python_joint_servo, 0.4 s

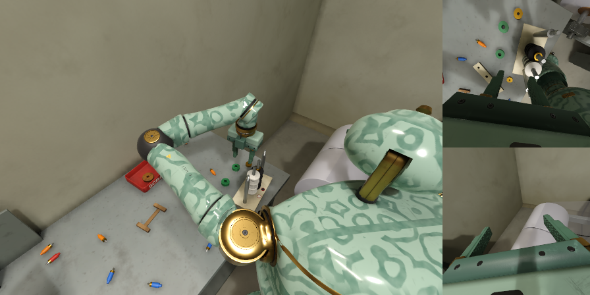R joints 26 4 13 144 148 106 145, 520 -342 1007, 92 -20 -34, -21 -98 2, 110. L joints 118 44 -91 116 -113 115 -2, 443 169 1001, -1 0 -100, -60 -80 1, 51. Torso joints 241. Base. Camera -115 312 1594, 72 -8 -69, -11 -99 1
right.servo_j([0.450, 0.063, 0.234, 2.506, 2.579, 1.854, 2.524])
right.gripper.move(0.110)
left.servo_j([2.053, 0.760, -1.592, 2.026, -1.977, 2.000, -0.028])
left.gripper.move(0.051)
torso.move(0.241)
base.move(0.000, 0.000, 0.000)

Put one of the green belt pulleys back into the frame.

right.servo_j([0.450, 0.064, 0.233, 2.506, 2.579, 1.855, 2.524])
left.servo_j([1.883, 0.868, -1.695, 1.962, -2.097, 1.820, -0.122])
